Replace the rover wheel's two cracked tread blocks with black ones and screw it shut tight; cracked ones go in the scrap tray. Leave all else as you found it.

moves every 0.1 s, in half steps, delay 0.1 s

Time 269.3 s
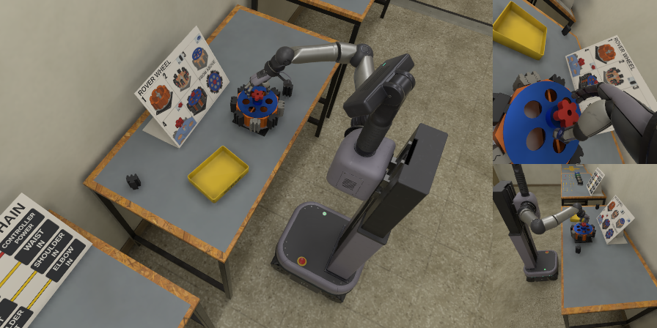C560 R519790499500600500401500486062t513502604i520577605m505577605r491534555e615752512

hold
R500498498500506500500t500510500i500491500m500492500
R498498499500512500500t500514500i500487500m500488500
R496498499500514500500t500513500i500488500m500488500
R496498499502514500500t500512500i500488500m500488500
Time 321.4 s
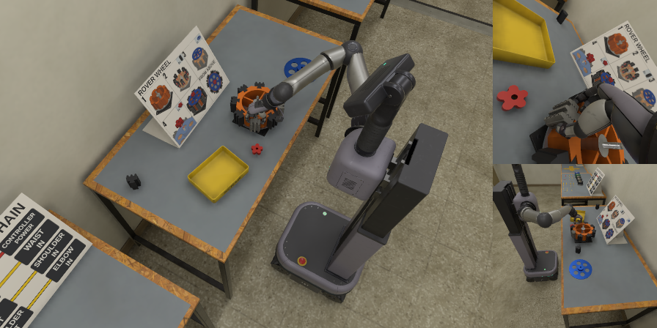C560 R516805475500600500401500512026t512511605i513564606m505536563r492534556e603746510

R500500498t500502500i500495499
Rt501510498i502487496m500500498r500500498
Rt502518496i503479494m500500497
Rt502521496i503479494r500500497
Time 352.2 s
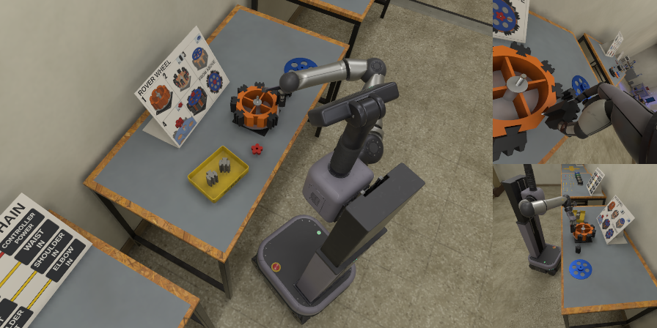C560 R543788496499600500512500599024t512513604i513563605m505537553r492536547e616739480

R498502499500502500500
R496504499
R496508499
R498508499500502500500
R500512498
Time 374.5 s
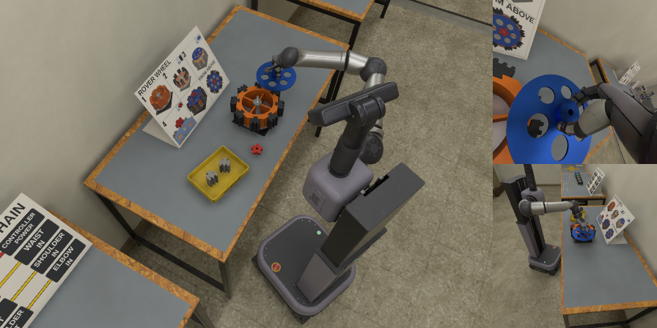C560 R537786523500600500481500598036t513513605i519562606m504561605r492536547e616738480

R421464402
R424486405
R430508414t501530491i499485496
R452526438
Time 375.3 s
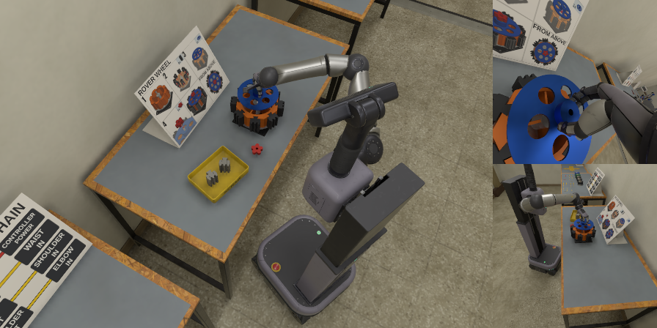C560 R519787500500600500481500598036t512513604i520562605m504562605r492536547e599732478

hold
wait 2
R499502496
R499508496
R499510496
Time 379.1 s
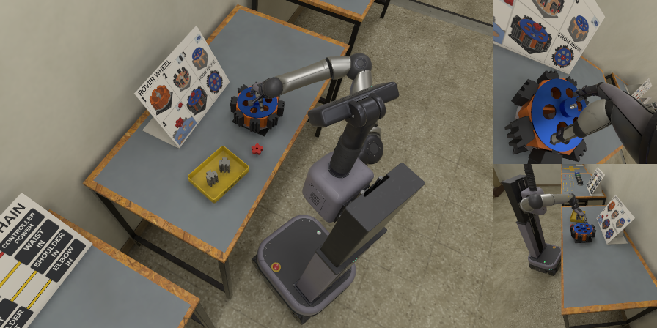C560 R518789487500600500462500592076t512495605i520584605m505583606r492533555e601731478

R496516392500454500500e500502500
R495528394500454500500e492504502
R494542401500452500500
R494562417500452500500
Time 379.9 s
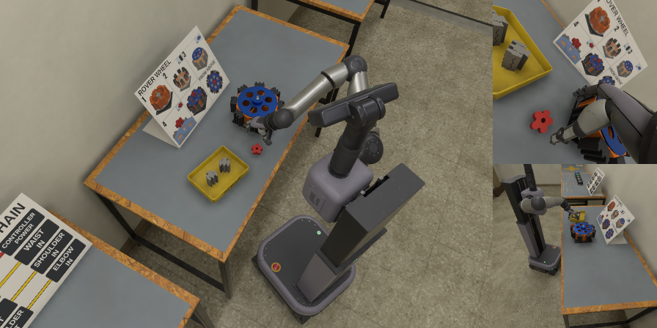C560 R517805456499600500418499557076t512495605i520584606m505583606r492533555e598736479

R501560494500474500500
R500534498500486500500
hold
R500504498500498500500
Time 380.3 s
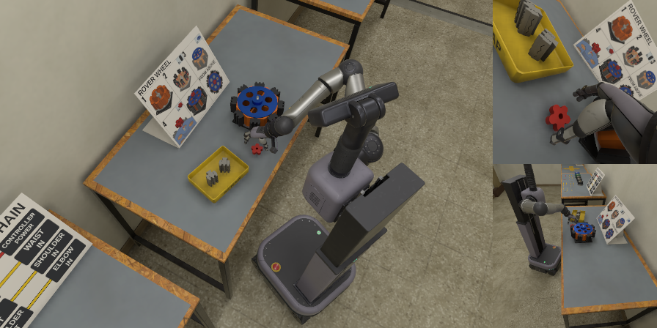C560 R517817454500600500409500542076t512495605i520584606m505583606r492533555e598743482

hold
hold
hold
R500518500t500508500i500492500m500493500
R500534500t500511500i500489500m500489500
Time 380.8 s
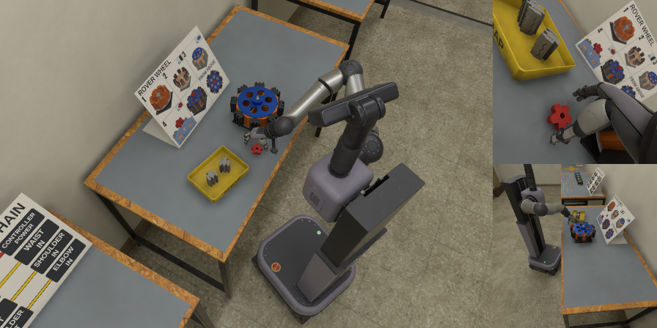C560 R517817454499600500409500541075t512495605i519584606m505583606r492533555e598743482

R500536500t500510500i500490500m500489500
R500526500t500509499i500490499m500488499
Rt500510500i500489500m500488500
R500506498t500511500i500489500m500488500
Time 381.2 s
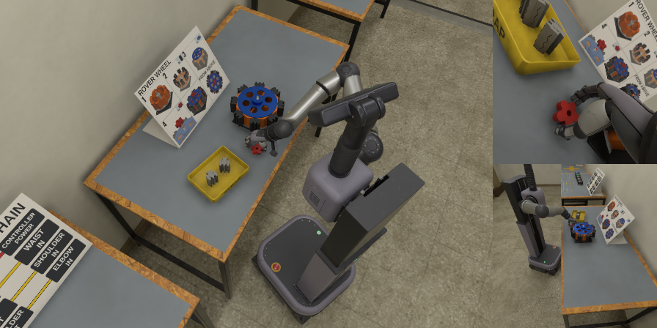C560 R517823455500600500409500541048t513508605i519569605m505568605r492533555e596746483

Rt500511500i500488500m500488500
Rt500501500i501493500m500497500
Rt501508499i500497499m500496498r500500499
Rt502519496i499494498m500493496r500500498
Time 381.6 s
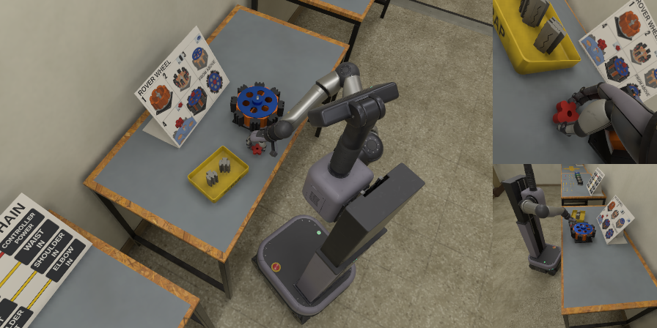C560 R517823455499600500409500541036t512512605i521561606m505560606r492533555e596747483

Rt502526493i498490497m500490495r500500497
hold
Rt502526493i498485497m500487496r500500498
Rm500486496r500500498
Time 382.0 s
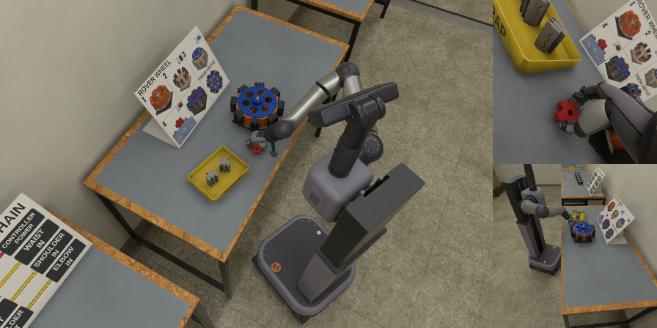C560 R517823455500600500409500541032t512516604i521562605m505560605r492533552e596747483

Rr500500498
Rt503525493r500500498
hold
Ri497485496r500501498
hold
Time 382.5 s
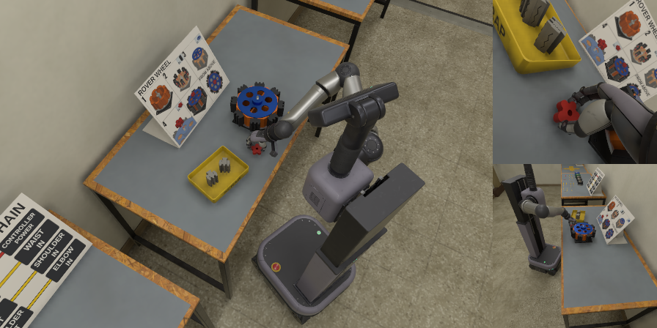C560 R517823455499600500409500541032t513516604i521561606m505559605r492534549e596747483

hold
R498482499
R498458499r499501499
R496426499500498500500
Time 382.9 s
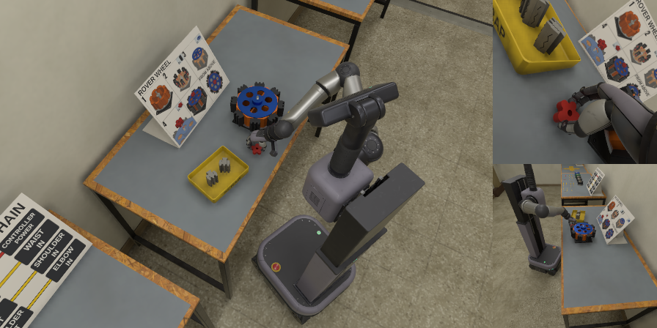C560 R517822455500600500409500541032t513516605i520561606m504559605r492535548e596747483

R494400501500496500500
R494386510500496500500e538442480
R495380520500496500500e545450481
R496388542500496500500e550464484
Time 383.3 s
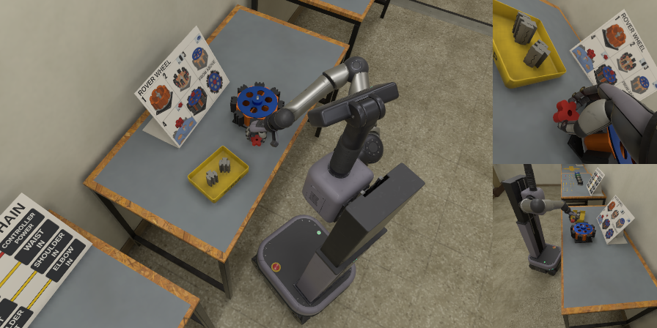C560 R516805456499600500408500539032t513516605i520561606m504559605r491535547e601738480

R499402564500496500500e551480490
R501426588500496500500e549498496
R503446606500496500500e542512502
R504468618500496500500e532522507
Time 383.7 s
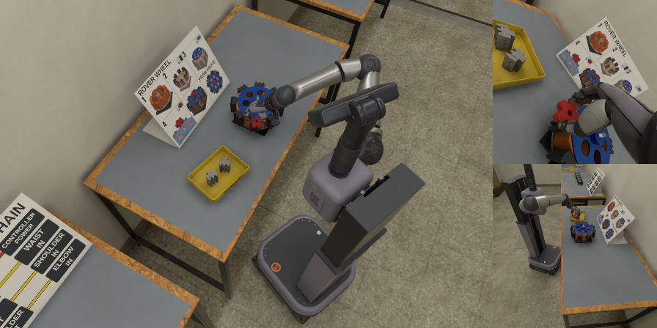C560 R516789468499600500407500537032t513516605i520561606m504559605r491535547e609733479

R507480622500496500500e523526509
R508490619502496500500e514526509
R508494611502496500500e506524509
R507502587e502522508
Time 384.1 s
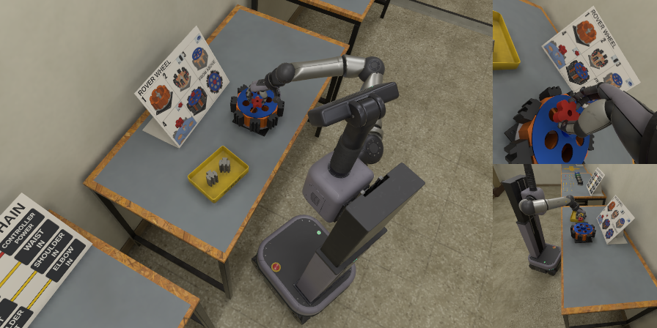C560 R517786489499600499406500535032t513516605i520561606m504559605r491535547e614737480

R504506559
R504506532
R501504514
hold
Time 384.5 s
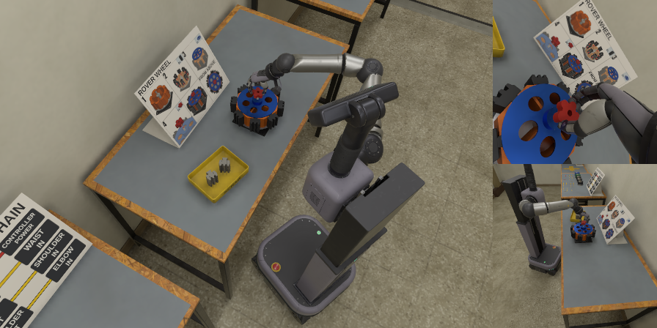C560 R518787499500600500406500534032t513516605i520561606m504559605r491535547e614740481

hold
hold
R498504500500498500500
R498508500
R498510500
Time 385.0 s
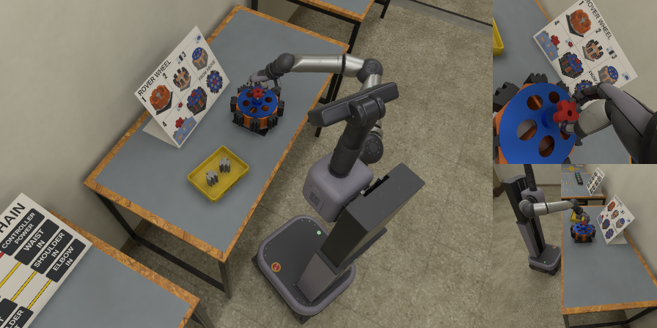C560 R518788500499600500406500533032t513516605i520561606m504559605r491535547e614741481

R500508498
R500508498
R500510498t501526493m501489496r500501499
R500512498
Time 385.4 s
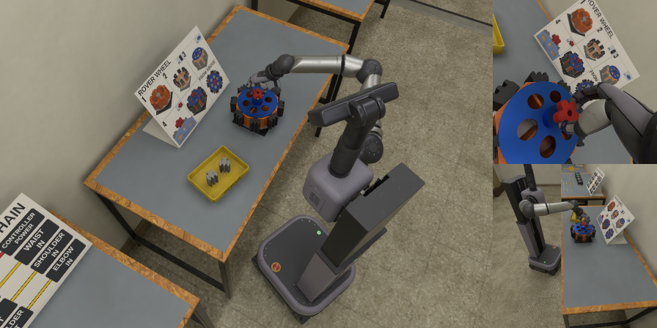C560 R518789500499600500406500533032t513516605i520561606m504559605r491535547e614741481

R500512498
R500508498
hold
hold
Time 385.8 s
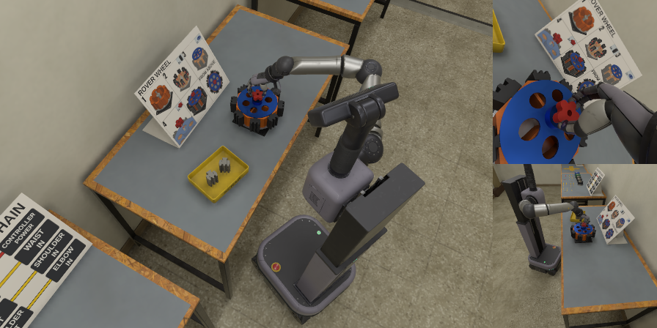C560 R518791500499600500406499533032t513516605i521561606m505559605r491536546e614742482

R496502499t501520495i497488497m500492497
R494504499t500507499i499496499m500497499
R490504502t500499500i500501500m500501500
R488504503t500499500i500503500m500503500
R488504503t500498500i500504500m500504500
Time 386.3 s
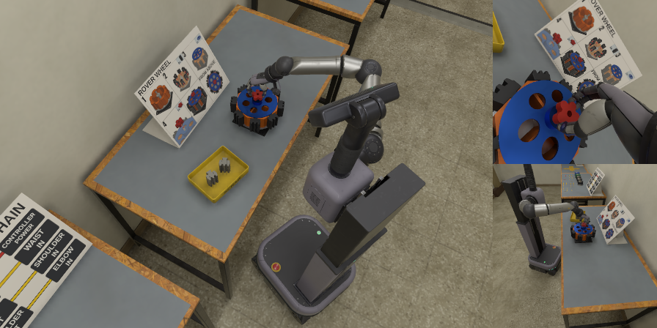C560 R517791500499600500406499533036t513512605i521562605m505559605r491536546e613742482

R486502501t500499500i500505500m500505500
R482502494t500493499i500511500m500513500r500499504
R478502487t500491499i500512500m500515500r501497505
R469502481500498500500t500493500i499509500r501498506
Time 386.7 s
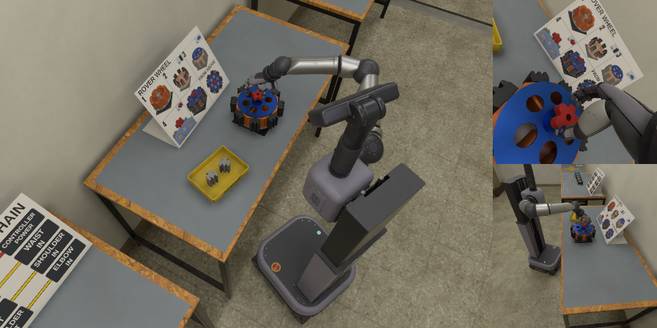C560 R515792500500600500406500533054t512503604i521571606m505569605r491536548e611742482

R458500481t502496500r500499505
R454498488500498500500t503500501r500500504
R452498499t504504501
R458498514500496502500t502507501
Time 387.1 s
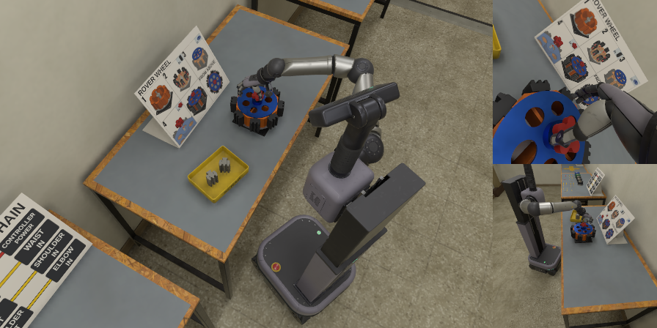C560 R509792498500600499405500532071t513493603i520577606m505577605r492534555e606741482

R468500528t499509501e470516505
R482500537t496510501
R498500542500498500500t493509501
R513500538502496500500t492507500
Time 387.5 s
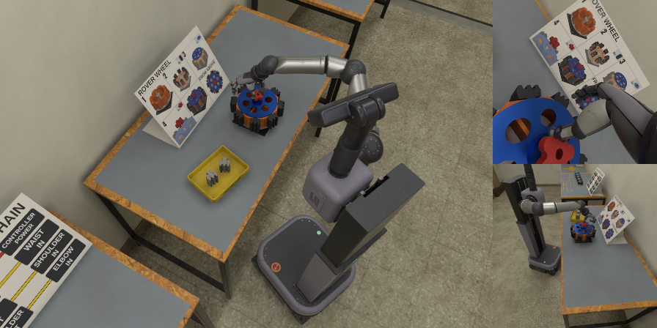C560 R504792502500600499405500531064t519501604i520577606m505577605r492534555e600742482

R526500531t491504500
R535500518500496500500t492501499
R540500505500496500500t493498499
R538500489t496495499
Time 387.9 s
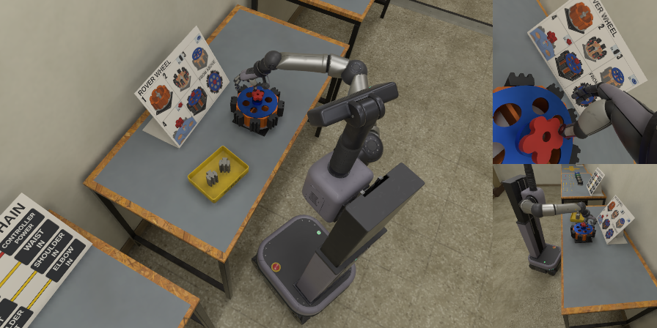C560 R508792507500600499404500529055t511509605i520577606m505577605r492534555e602744483

R531498476t498493500
R520498464500498500500t500492500
R511498458500496500500t503492500
R495498456t505493500e504500499
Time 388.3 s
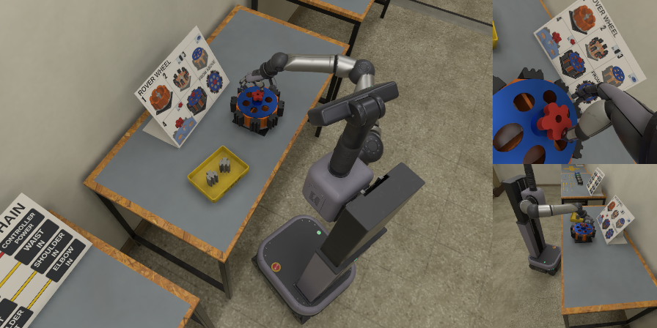C560 R514793504500600500404500528060t505504604i520577606m505577605r492534555e608743483

R481498457t508495500
R467498467500498500500t510498501
R457498477t510502501
R453498493500498500500t509506501
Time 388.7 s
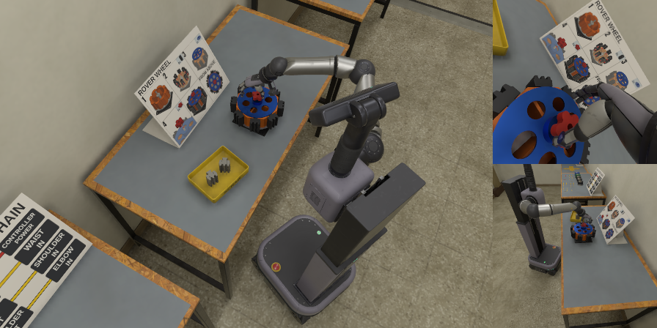C560 R512793499500600500403500526071t510493603i520577606m505577605r492534555e608743482

R457498508500498500500t505509501
R467498524500496502500t501509501
R479498534t497508501
R494500536t495507501
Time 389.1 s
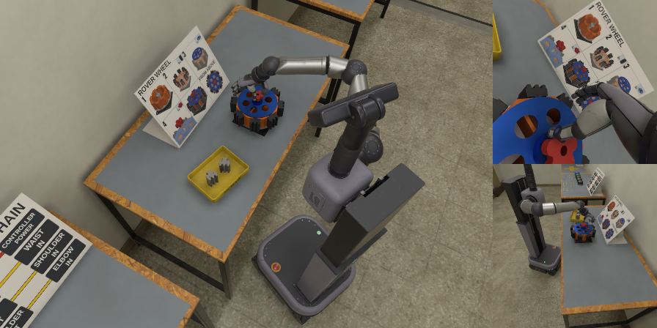C560 R505793500500600499403500525065t520499604i520577606m505577605r492534555e601743482

R507500537500498500500t494505500
R520500532500496500500t492503500
R530500524t491500500
R539500509t491496500
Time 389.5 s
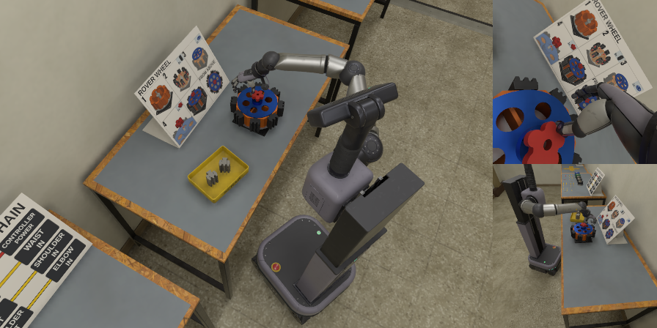C560 R506793506500600499403500523056t517509605i520577606m505577605r492534555e600745483

R540500494500496500500t492494499
R534500479t495492499e539506501
R525500467t499491499
R513498460500498500500t502491499
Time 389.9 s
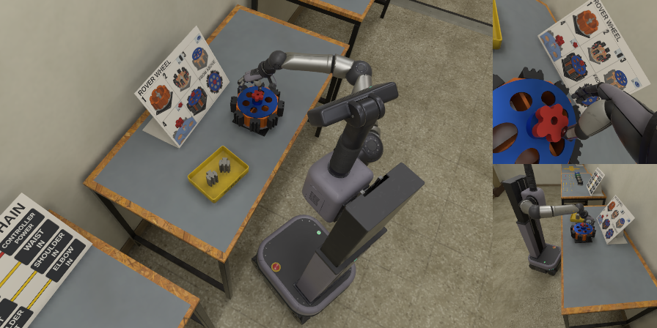C560 R512793505500600499402500522058t506506604i520577606m505577605r492534555e607745483

R499498455500498500500t504492500
R485498456t507495500
R472498461500498500500t509498501
R461498474500496500500t510502501
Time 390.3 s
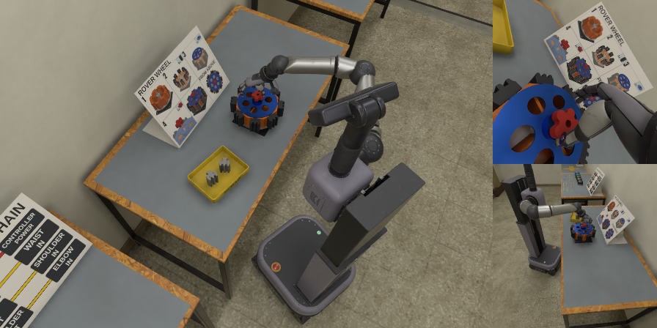C560 R513793499500600499402500520069t506495603i520577606m505577605r492534555e609745483

R456498488t509505501
R456498506t505508501
R463498519500498502500t501508501
R475498531t498508501
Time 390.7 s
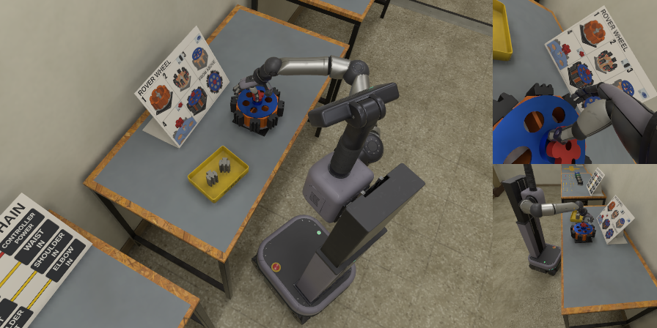C560 R506793497500600499402500519068t519497604i520577606m505577605r492534555e603744483

R489498538502496501500t495508501
R503500538t494506500
R517500535500496500500t492504500
R529500526t491500499e522514505
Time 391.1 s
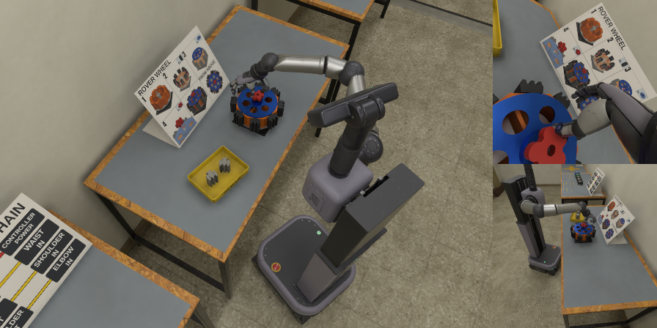C560 R504793503500600500401500517058t519507605i520577606m505577605r492534555e600745483

R537500516500498500500t491497499e532514505
R539500499500498500500t493494499
R537500485500496500500t496492500
R530500470t499491500
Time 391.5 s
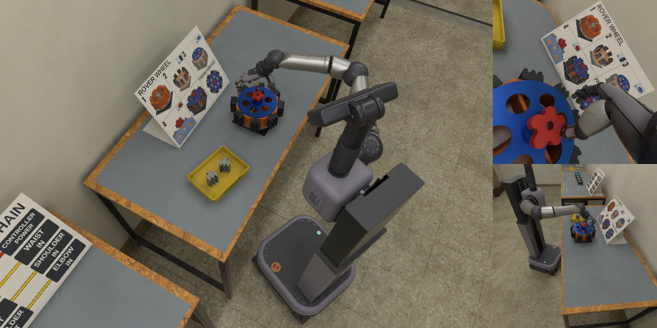C560 R510793506500600499401500516056t509509604i520577606m505577605r492534555e604747484

R519500460t502491500
R503500454500498500500t504492500
R489498455t506494500
R474498461500496500500t508498500
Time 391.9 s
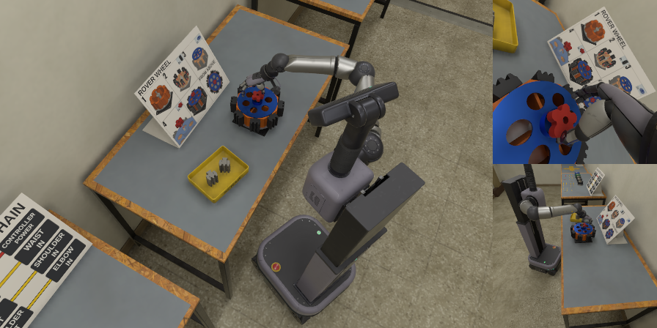C560 R514794500500600499401500514067t505498603i520577606m505577605r492534555e609746483

R464498472t509502501
R457498486t509505501
R455498501500498500500t505507501
R461498516t501508501
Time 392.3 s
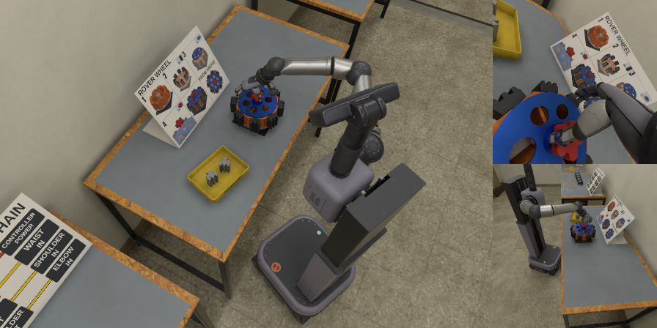C560 R509794496500600499401500513070t517495604i520577606m505577605r492534555e606745483

R472498527t498508501
R486498536502496501500t495508501
R499500539t494507500
R513500538t492504500
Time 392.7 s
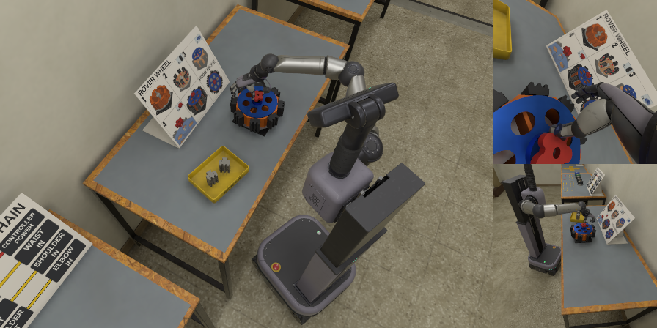C560 R504793500500600500401500511061t520504605i520577606m505577605r492534555e600746483

R526502531500498500500t491501500e518518506
R535502518500496500500t491497500
R540500505t493494499
R538500489500496500500t495492499
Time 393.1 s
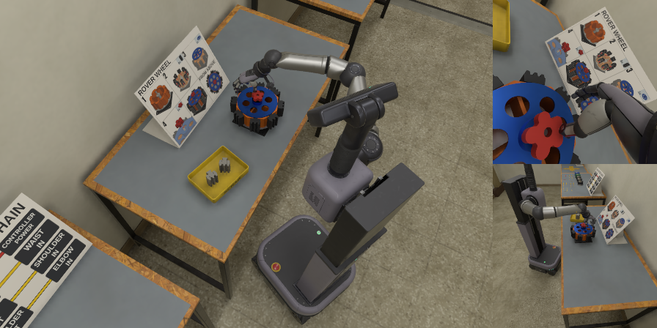C560 R508794505500600500400500510055t511510605i520577606m505577605r492534555e602748484

R531498476t499491499
R521498468t502491499
R513498468500496500500t504492500
R517496475500486500500t506494500
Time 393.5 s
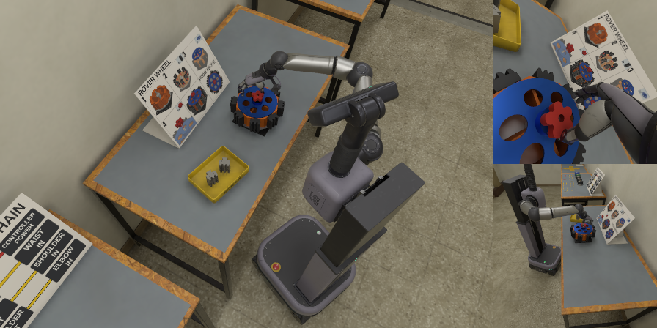C560 R513794502500600500400500508062t506502603i520577606m505577605r492534555e608748484

R522496482500472500500t507496500
R526496490500468500500t507498500
R523496494500470500500t504501501
R514496499500480500500t501504501
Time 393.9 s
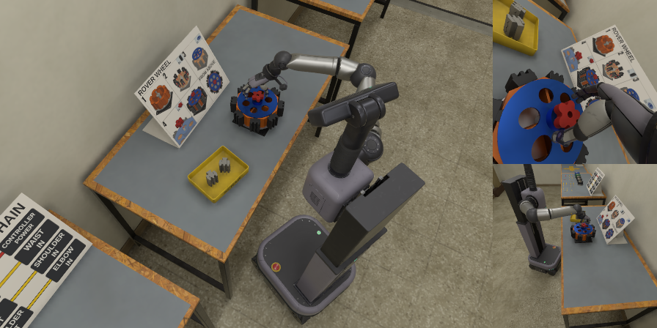C560 R517794500500600500400500493067t513497604i520577606m505577605r492534555e611749484

R508498498
R501498498t499503500
Rt499502500
hold
Rt500504500i500497500m501496500
R500498498500496500500t500512500i500489500m501488500
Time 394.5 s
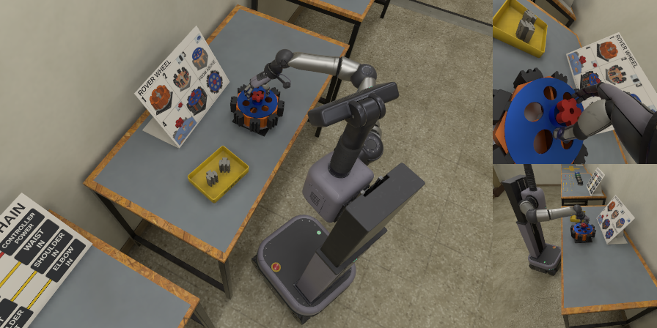C560 R519793500500600500401500487063t513502604i520577606m505577605r492534555e612750484

R500498498500488500500t500512500i500489500m500488500
R500498498500478500500t500511500i500489500m500488500
R500500498500472500500t500510500i500498500m500488500
R500500498500468500500t500497500i500501500m500488500
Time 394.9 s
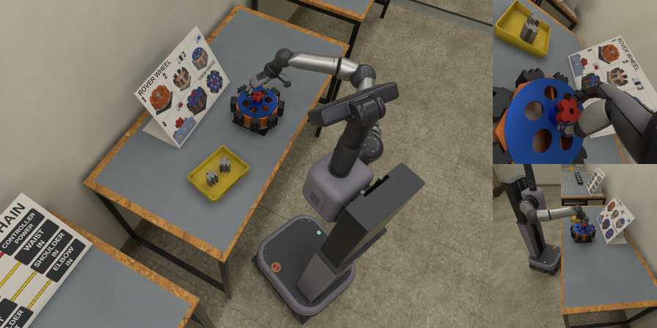C560 R519793500500600499402500481041t513512605i520568606m505564605r492534555e611751484

R499498496500468500500t501509499i499492499m500497499r500500499
R501498496500472500500t502521494i499486498m499494496r500500498
R503498495500480500500t503532489i499481496m499489494r500500497
R501498496500488500500t502526491i499483496m500490495
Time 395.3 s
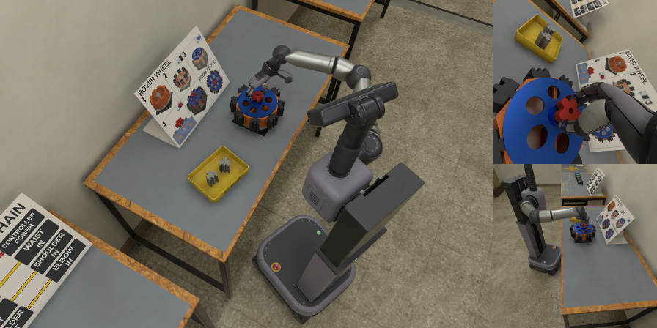C560 R518794500500600499407500463032t513518604i520567606m505558605r492534554e608752485

Rt503529490i498477495m500486495r500500498
Rt504530488i498476494m500485494r500500498
Rr500500498
Rt504531488i498478495m500487495r500500498
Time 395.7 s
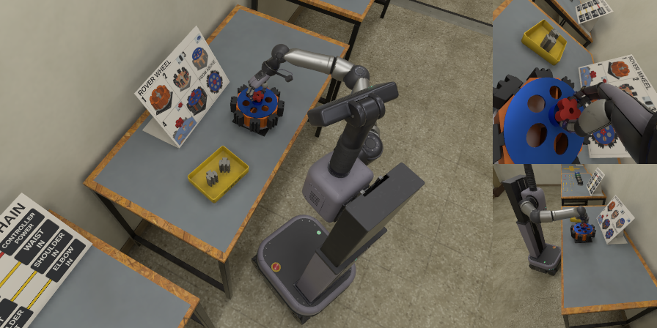C560 R518794500500600499409499458030t512519604i520566605m505556604r492534551e607753485

hold
Rr500501498
hold
hold
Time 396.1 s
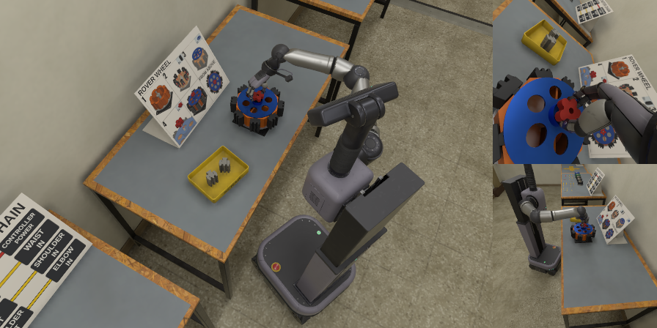C560 R518794500500600499409499458030t512519604i521566606m505556604r492535549e607753485

R501498498502518500500r500501499e516500498
R501498498502538500500
R503498497502564500500
R501498498500584500500t506531487i496478494r500501499e541470490
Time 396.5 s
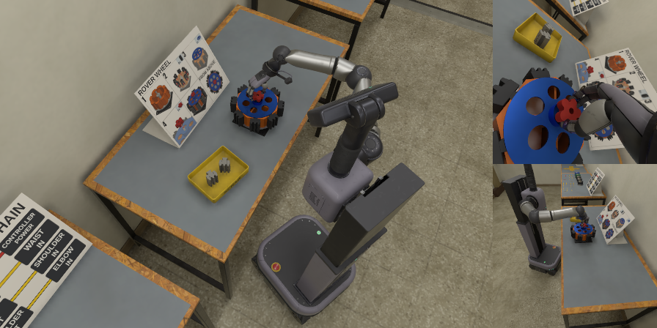C560 R518794500500600500404500470029t511519604i522565606m506557604r492536548e609752485

R501498498500598500500
R501498498500604500500e521456487
R501498496500604502500
R499498496500604502500t507531488
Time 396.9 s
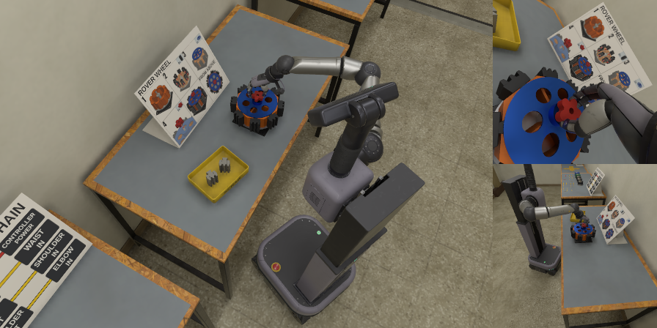C560 R519794500501600500404501527029t511519604i520566605m505556604r492537547e614746483

R499498496500604502500
R499496496500606500500e450460489
R499496494502606500500
R497496495502602500500
